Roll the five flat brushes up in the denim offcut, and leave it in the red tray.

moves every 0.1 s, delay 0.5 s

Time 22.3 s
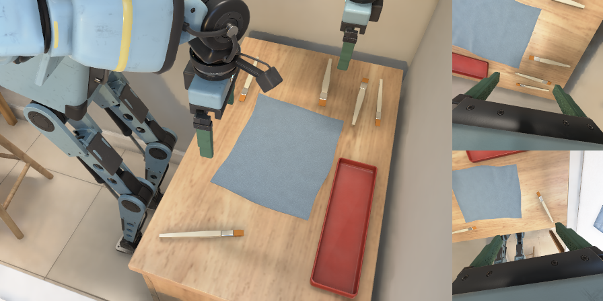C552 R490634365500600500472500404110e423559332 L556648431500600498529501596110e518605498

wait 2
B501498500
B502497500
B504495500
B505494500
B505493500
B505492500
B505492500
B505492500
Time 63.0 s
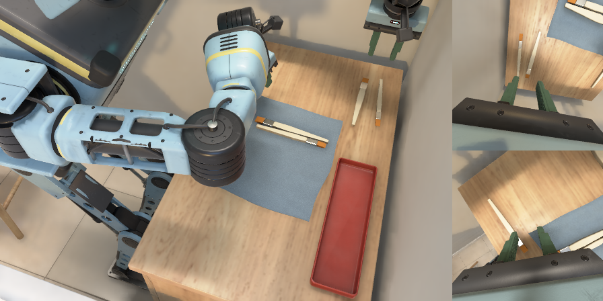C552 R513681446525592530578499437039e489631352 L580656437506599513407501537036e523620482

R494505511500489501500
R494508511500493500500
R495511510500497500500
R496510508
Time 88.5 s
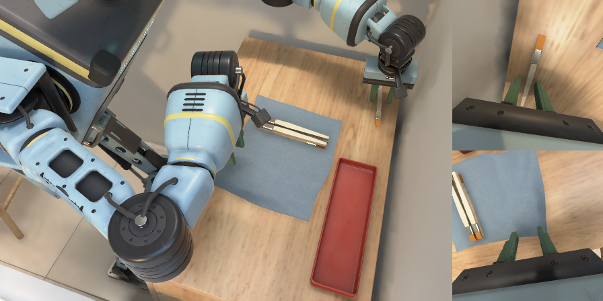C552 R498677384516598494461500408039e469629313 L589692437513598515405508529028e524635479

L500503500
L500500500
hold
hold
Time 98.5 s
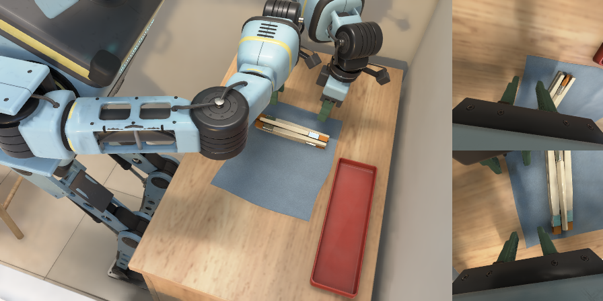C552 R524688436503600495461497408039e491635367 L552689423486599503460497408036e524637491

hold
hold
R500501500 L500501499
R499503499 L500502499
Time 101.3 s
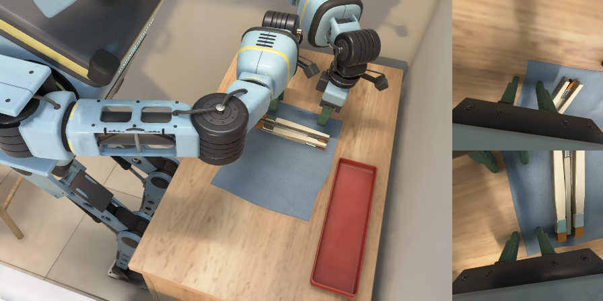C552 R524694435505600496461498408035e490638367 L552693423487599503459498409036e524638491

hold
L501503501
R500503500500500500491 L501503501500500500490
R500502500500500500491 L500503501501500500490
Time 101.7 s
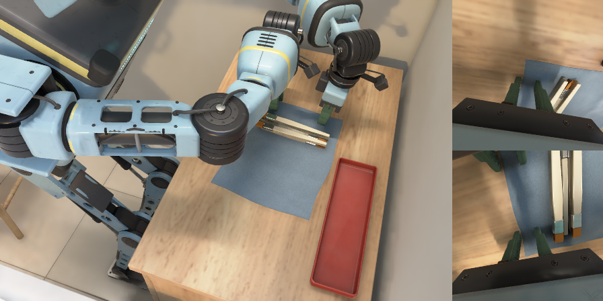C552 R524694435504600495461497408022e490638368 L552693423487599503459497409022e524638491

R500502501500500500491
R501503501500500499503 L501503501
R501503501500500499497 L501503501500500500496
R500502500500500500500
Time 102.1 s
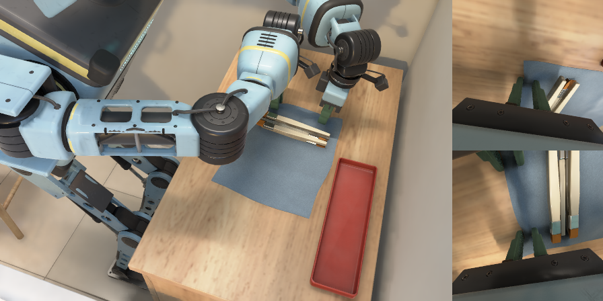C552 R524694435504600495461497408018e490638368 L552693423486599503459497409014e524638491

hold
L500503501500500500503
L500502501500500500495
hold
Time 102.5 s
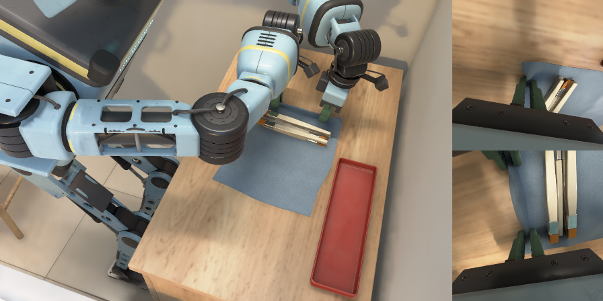C552 R525694435504600495461497408012e490638368 L552693423486599503459497409010e524638491

R500503500 L501503500
hold
R500502500
hold
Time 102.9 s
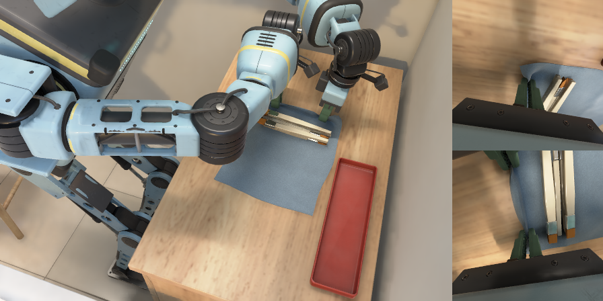C552 R525694435504600495461497408007e490638368 L552693423487599503459497409006e524638492

hold
R500503500
hold
hold
R500502500
L501502500
hold
R500503500
L501503500
R500502500
hold
hold
R500503500
hold
hold
R500502500
hold
L501502500
R500503500
hold
L501503500
R500502500
hold
hold
R500503500
hold
hold
R500502500
hold
hold
L501502500
R500503500
hold
L501503500
R500502500
hold
hold
R500503500
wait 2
R500502500
hold
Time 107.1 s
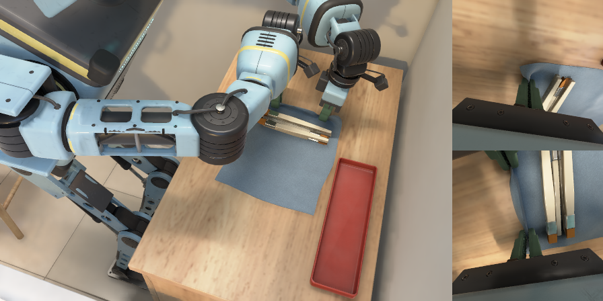C552 R524694435504600495461497408007e490639368 L552693423486599503459497409003e524638491

hold
hold
R500503500 L501502500
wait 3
R500500500501500500500 L501500500501499500500
R500497499 L501497500502499499500
R500493499502500500500 L500494499503500498500
R500490498503499499500 L499491498504500498500
R499489496505500499500 L498489496505499498500
R498488494506500498500 L498488494506500498500
R497488493506500498500 L497490492506500498500
R497489492506500498500 L496492491506500498500
R496491490506500498500 L496493490506500497500
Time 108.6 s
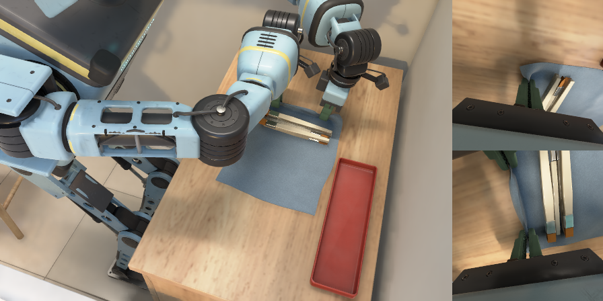C552 R525692435504600497461499408007e490638366 L552692423488599505460500409003e524637490

R495493488506500497500 L496495489506500497500
R494496488506500497500 L495497488506500497500
R494498489506500498500 L494498488507500497500
R495500489507500498500 L495500489507500497500
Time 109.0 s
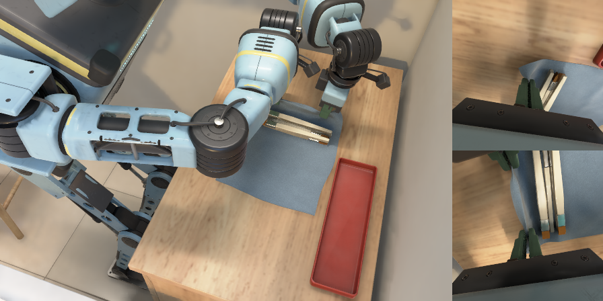C552 R524687433507600505461507408007e490637359 L551687421490599513460509409003e524633485

R495501488507500497500 L495501489507500497500e494494478
R494502487507500497500 L495501488507500497500e493490476
R495503488507500497500e489507475 L495501487507500497500
R495504490506500498500 L495501490506500497500
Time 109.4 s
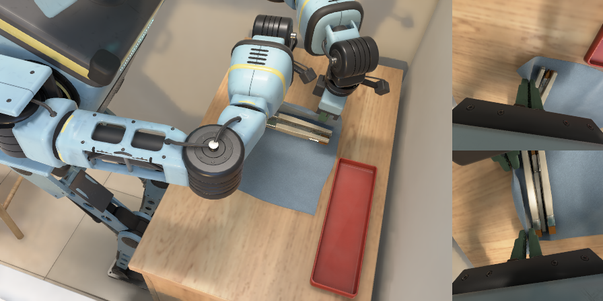C552 R522684428511598514462517409007e488638349 L549685416494597522461518410003e523631476

R496502492505500498500 L496501492505500498500e493496483
R497504494504500499500 L497503495504500499500
R498502495503500499500 L498501495503500499500e495497489
hold
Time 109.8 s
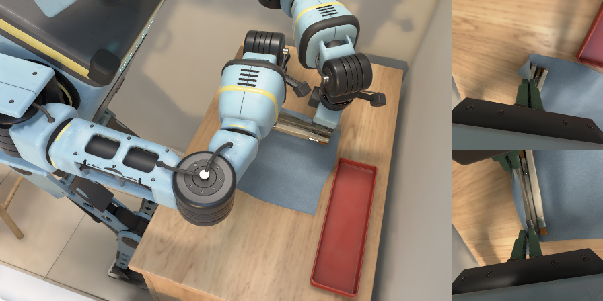C552 R519684423515596524463528412007e484642338 L547685411498595533462530412003e521628466

R500501499 L500501499
hold
hold
hold
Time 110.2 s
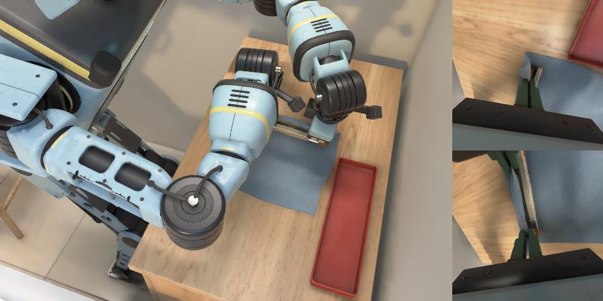C552 R518686419518593532464536414007e480645330 L545686407501592540463538415003e518627458

R499500499 L499500498500501499500
R498500498 L498500497
R497500495 L498500495
R497500493501501499500 L498499493500500499500
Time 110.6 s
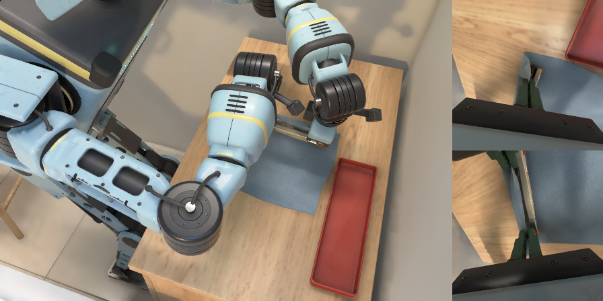C552 R518686418519592533464538415007e480646329 L545686406502591541463539416003e517626457

R497500492 L496500491500501498500
R496500491501500499500 L495500491
R496501492 L496501491501501499500
R496502491501500500500 L496502491
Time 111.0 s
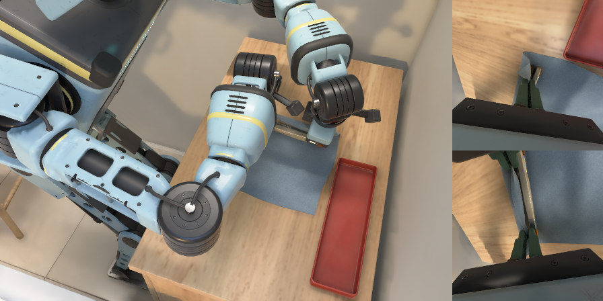C552 R517686418519593533464538415007e480646328 L545686406503591541463539416003e517626456

R496503491501500500500 L496503492501500499500
R496504491501500500500 L497503492501500499500
R496504493502500499500e492501491 L497504493501500499500
R497504495 L498504494501500499500
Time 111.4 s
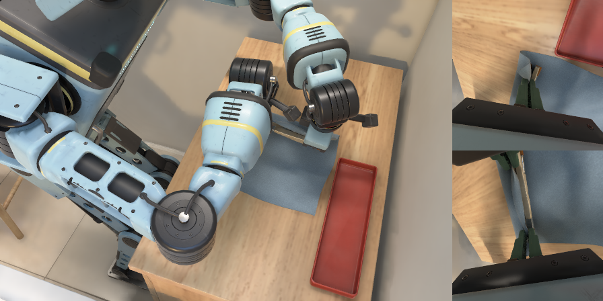C552 R516686414520592534464539415007e477647325 L543686402505591541463540416003e516626453

R498503496 L499503496501500499500
R499503497 L499503498
hold
L500501499
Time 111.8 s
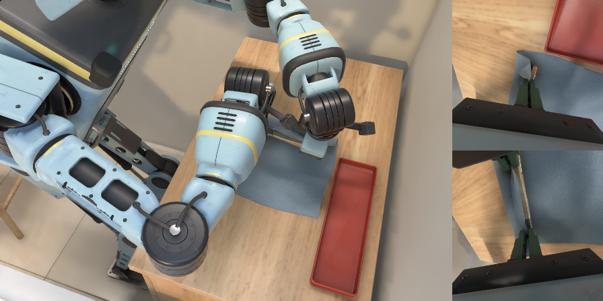C552 R514687411520591536464541416007e474648320 L542687399506590543463542417003e514628449

hold
hold
hold
R500500500501500500511 L500500500500500500514
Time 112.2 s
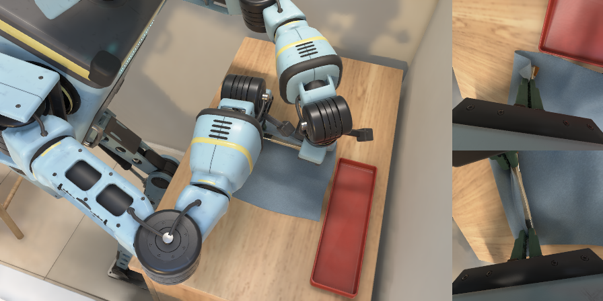C552 R513688409521591537464542417007e472649318 L541688397507590544463543417003e512628446

L500499501500500500513
R501500500500500500500
hold
R500499500500500500512 L500500500500500500514
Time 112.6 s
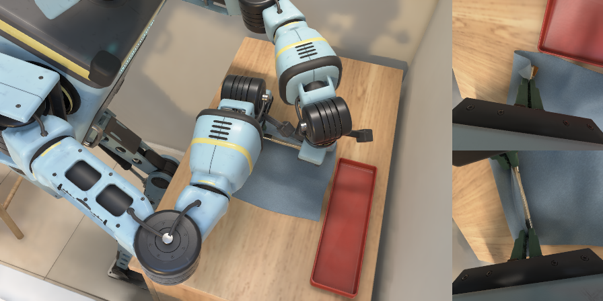C552 R513688409521591537464542417007e472649318 L541688396507590544463543417003e512629446

L500499499
R500500498 L500499498
hold
hold
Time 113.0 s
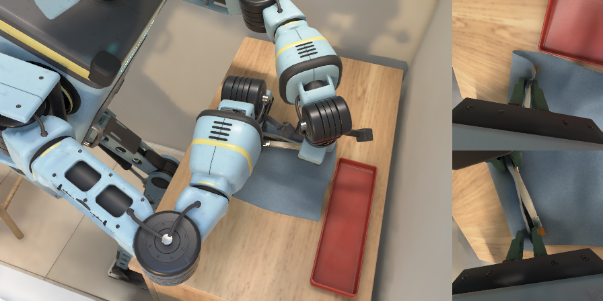C552 R513688409521590537464543417018e472649318 L541688397507590544463543418016e512628446

L500500500
hold
hold
hold
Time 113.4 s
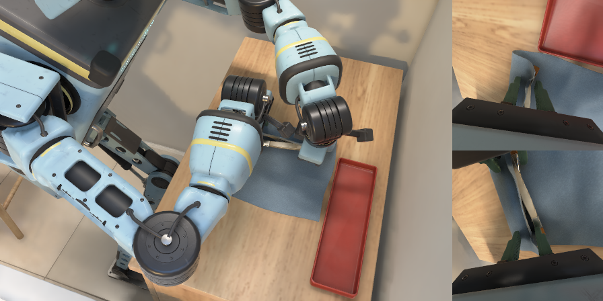C552 R513688408521590537464543417030e472649317 L541688396507590544463543417030e512628445

hold
hold
hold
hold
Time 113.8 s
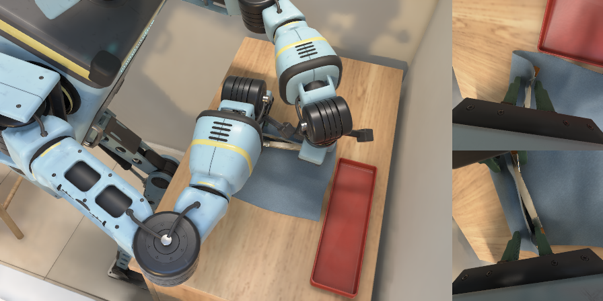C552 R513688408521590537464543417030e472649317 L541688396507590544463543418030e512628445

hold
R500499500498500501506 L500499501499500501505
R500499500496499501517 L501498502497499501515
R501498501495498502500 L501498503495499502500
R501497501494498503515 L500498503493499502514
R501496500492498503500 L500497504491498503500
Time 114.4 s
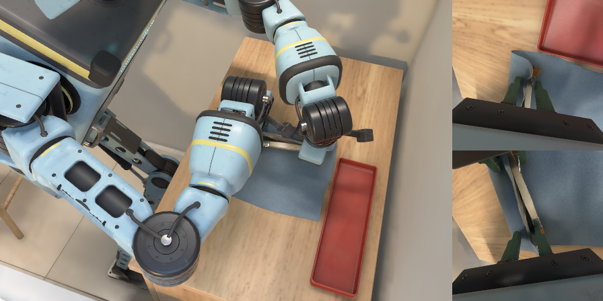C552 R513688408521590537464543417030e472649317 L541688396507590544463543418030e512628445

R501496501490498504516 L500497505490497504513
R502498502489498504500 L501499506490498504500
R502500502489499504514 L501500505489499504513
R502500502489500504500 L500500505489499504500
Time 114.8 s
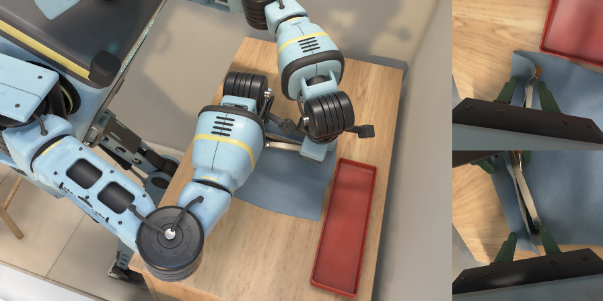C552 R513688408519592533465538415047e473647319 L541687397505591540463539416045e513628448

R501501502490500504510 L501500505490500504508
R500501501491500504500 L501501504491500504500
R501501501492500503505 L502501503492500503504
R501500501494500502500 L501500502494500502500
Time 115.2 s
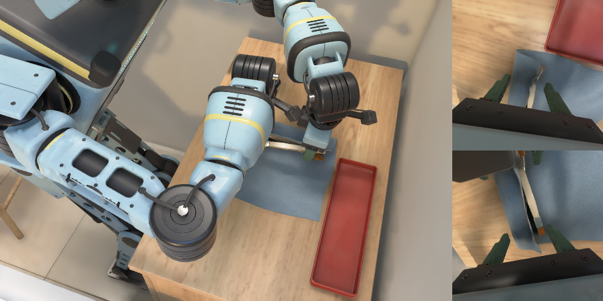C552 R514686409513597521466524409076e479642326 L541686399500596527464525410071e518627459

R500500501496500501500 L501500502496500502500
R500500500498500501500
hold
hold
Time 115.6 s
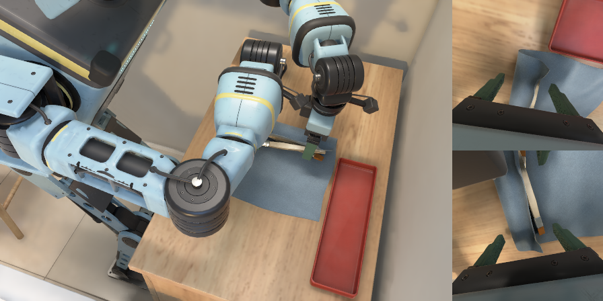C552 R515687410507600506465508407099e483639334 L542686401494599512464509407092e522628469

hold
R500502501500500500503 L500502500
R501504501499500500497 L500505500499500500497
R501507501 L500508500499500500507
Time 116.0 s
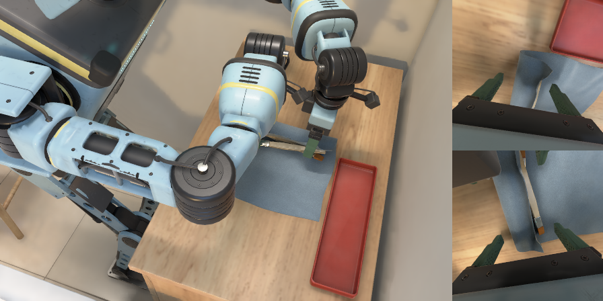C552 R515687410505600499465501406104e485637338 L542686402492600505464502407096e523629473

R500508501500500499497e500501500 L500509501500500500507
R500509500 L499509500
R501509500 L498509500
R501508500 L498508500
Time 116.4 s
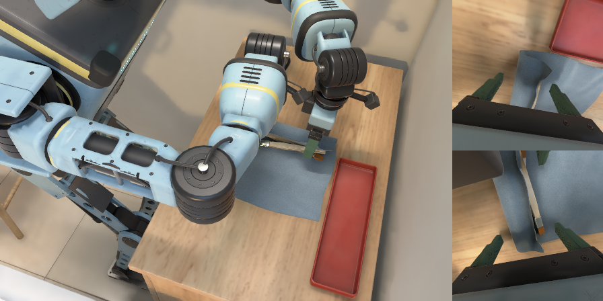C552 R515687410505600499465501406107e485637339 L542687402492600505464502407096e523629473

R501506500 L500506500
hold
R500501500500500500503 L500500500499500500503
hold
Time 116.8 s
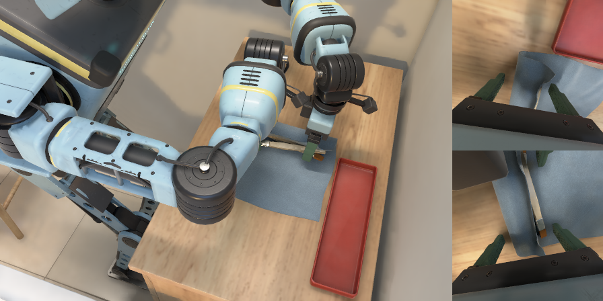C552 R515691410506600498465500406099e485638339 L542691402491600505464501407091e523631474

L500500500500500500496
R500500500500500500496 L500500500
hold
hold
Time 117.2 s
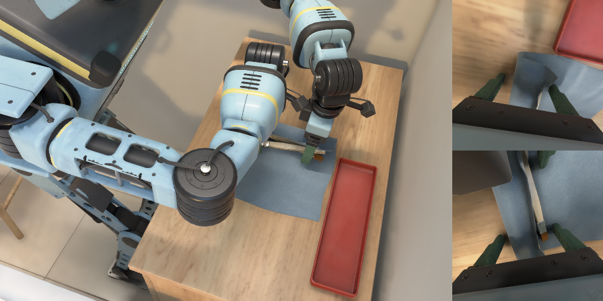C552 R515693410506600498465501406099e485640339 L542693402491600505464501407091e523633474

hold
hold
R499500501500500501496 L502500501500500500496
R499501503 L503501502
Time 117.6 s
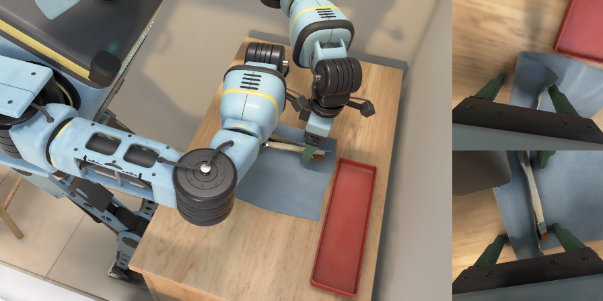C552 R515693410506600498465501406098e485640339 L542693402491600504464501407090e523633474

R500501504500500500496 L503501502501500500496
R502501504
R502500504500500500496 L500499501500500500496
R501499505 L501499502
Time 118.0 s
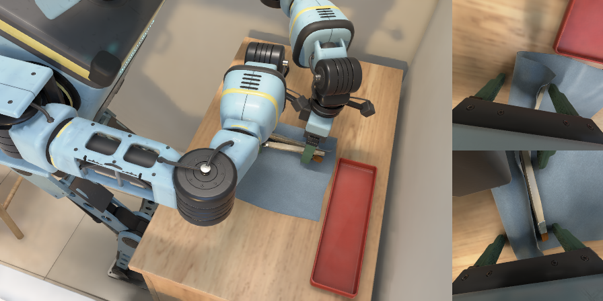C552 R515693410506600498465500406094e485640339 L542693402491600504464501407090e523632474

R501499505500500500496 L502500503500500499496
R501500504 L502500503
R501500503500500500496 L501500503500500500496
R501500503 L501500503
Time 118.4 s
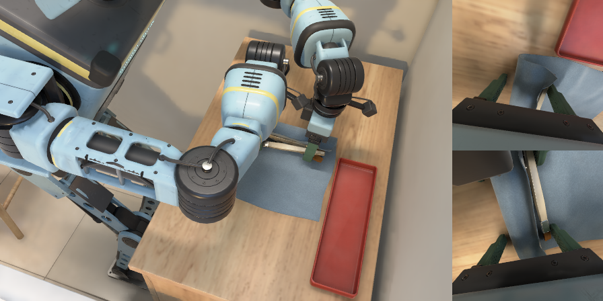C552 R516693412505600498465500406086e486640340 L543693403491600505464502407078e523633474

R501500503500500500496 L501500502500500500496
R501500503 L501500502
R501500502500500500496 L501500502500500500496
hold
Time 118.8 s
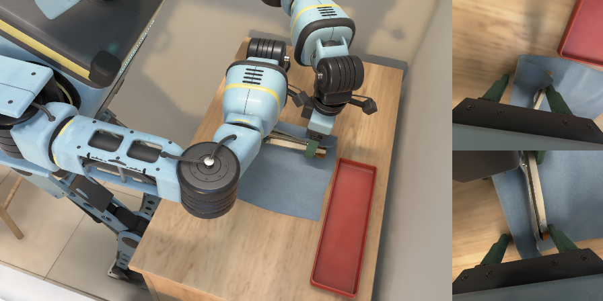C552 R516693414505600498465500406078e486640342 L543693404492600505464502407070e523632475

R500500500500500500496 L500500500500500500496
hold
R500500500500500500496 L500500500500500500496
hold
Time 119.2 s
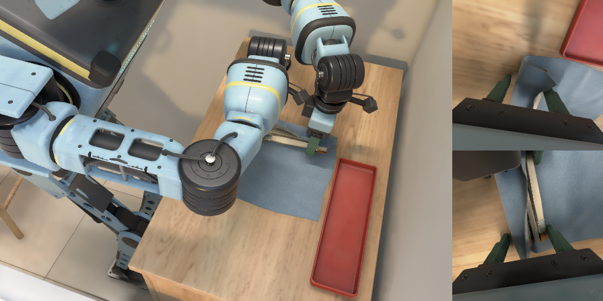C552 R516693415505600498465500406070e487640344 L544693405492600505464502407062e523632476

R500500500500500500496 L500500500500500500496
hold
R500500500500500500496 L500500500500500500496
hold
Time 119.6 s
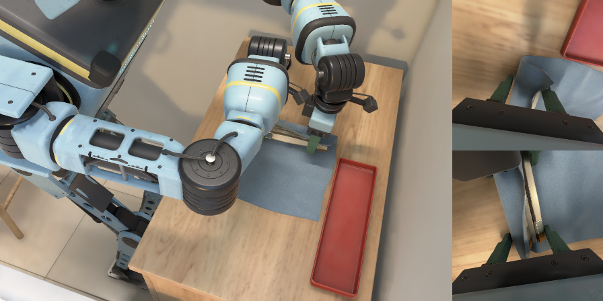C552 R516693415505600498465500406062e487640344 L544693405492600505464502407054e523632476

R500500500500500500496 L500500500500500500497
hold
R500500500500500500496
L500500500
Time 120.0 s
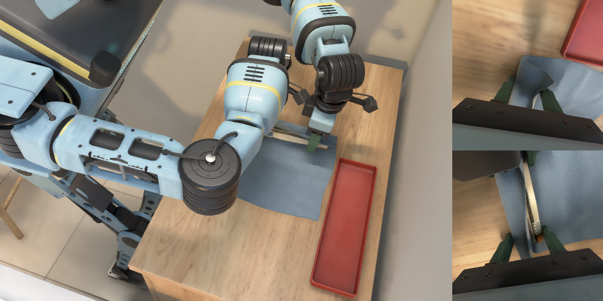C552 R516693415505600498465500406054e487640344 L544693405492600505464502407047e523632476

R500501500500500500496
hold
R500500500
hold
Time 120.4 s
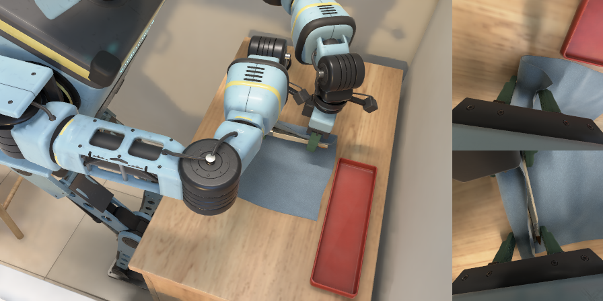C552 R516693415505600498465500406047e487640344 L544693405492600505464502407045e523632476

hold
hold
hold
hold
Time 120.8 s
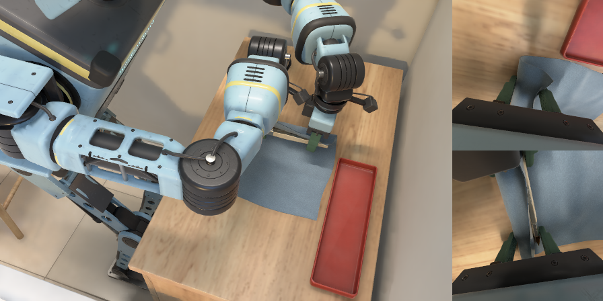C552 R516693415505600498465500406046e487640344 L544693405492600505464502407045e523632476

hold
hold
hold
hold
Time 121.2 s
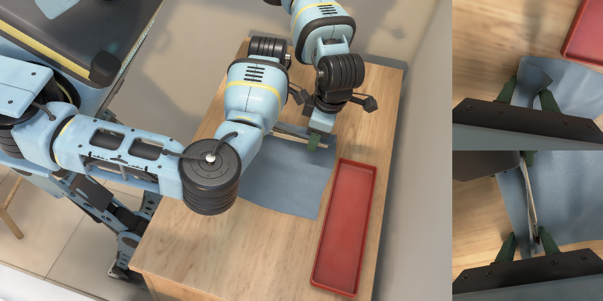C552 R516693415505600498465500406045e487640344 L544693405492600505464502407045e523632476

hold
hold
hold
hold
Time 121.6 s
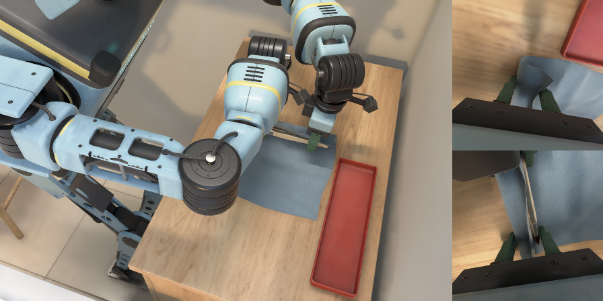C552 R517693415505600498465500406045e487640344 L544693405492600505464502407045e523632476

hold
hold
hold
hold
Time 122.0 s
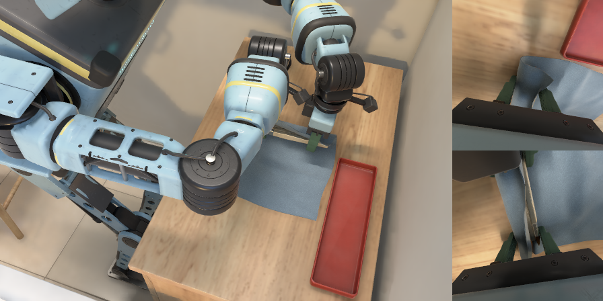C552 R517693415505600498465500406045e487640344 L544693405492600505464502407045e523632476

hold
hold
hold
hold
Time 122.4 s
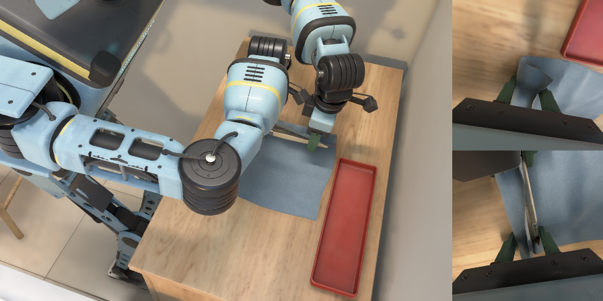C552 R517693415505600498465500406045e487640344 L544693405492600505464502407045e523632476

hold
hold
hold
hold
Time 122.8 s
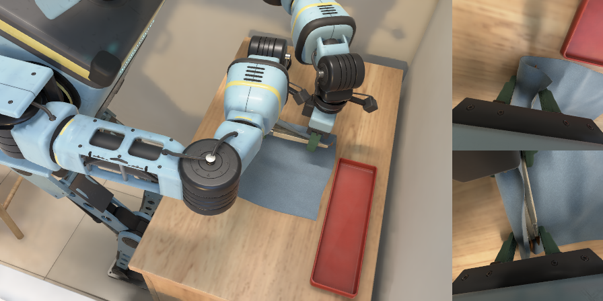C552 R517693415505600498465500406045e487640344 L544693405492600505464502407045e523632476

hold
hold
hold
hold
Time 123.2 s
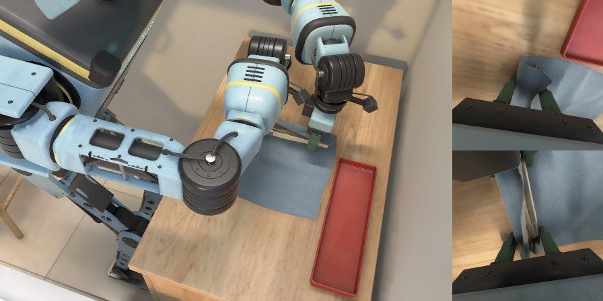C552 R517693415505600498465500406045e487640344 L544693405492600505464502407045e523632476

hold
hold
hold
hold
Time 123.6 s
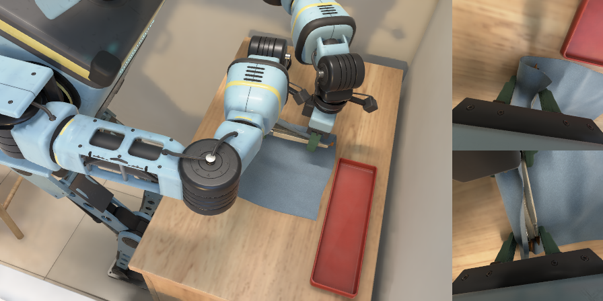C552 R517693415505600498465500406045e487640344 L544693405492600505464502407045e523632476

hold
hold
hold
hold
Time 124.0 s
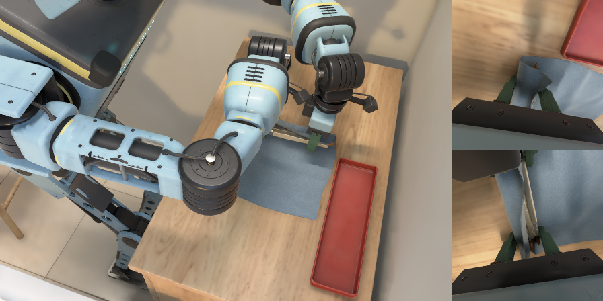C552 R517693415505600498465500406045e487640344 L544693405492600505464502407045e523632476

hold
hold
hold
hold
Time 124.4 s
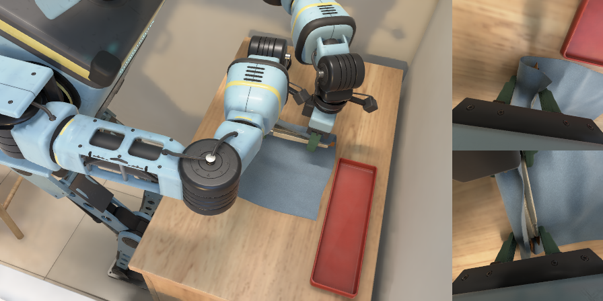C552 R517693415505600498465500406045e487640344 L544693405492600505464502407045e523632476

hold
hold
hold
hold
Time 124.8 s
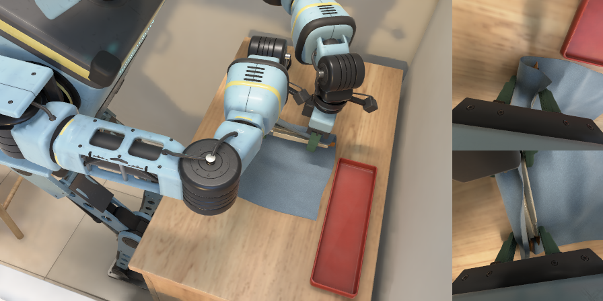C552 R517693415505600498465500406045e487640344 L544693405492600505464502407045e523632476

hold
hold
hold
hold
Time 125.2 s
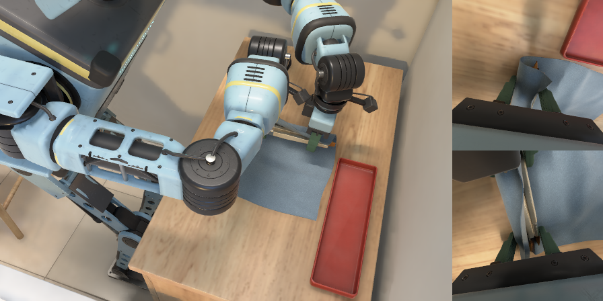C552 R517693415505600498465500406045e487640344 L544693405492600505464502407045e523632476

hold
hold
hold
hold
